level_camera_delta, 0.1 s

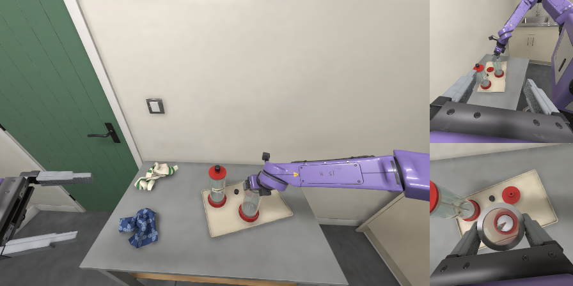R 170 513 385, -3 88 48, 100 0 6, 79. L -251 252 149, 86 36 35, 25 30 -92, 94. Base. Camera 731, 0 60 80, 100 0 0

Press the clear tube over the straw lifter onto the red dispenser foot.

R501506500500500500490 L500500500 B500500500
